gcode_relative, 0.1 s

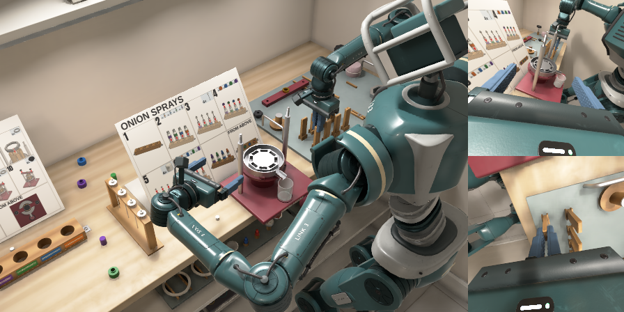R 372 -59 97, 0 0 -100, 100 0 0, 7. L 327 362 203, 25 -95 -21, -97 -25 0, 109. Base. Camera -398 887 1057, 58 -46 -67, -64 -77 -3

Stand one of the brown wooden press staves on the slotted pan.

T1 G91 G1 X-0.1 Y0.0 Z15.1 A-0.1 B-0.3 C0.4 S5.0
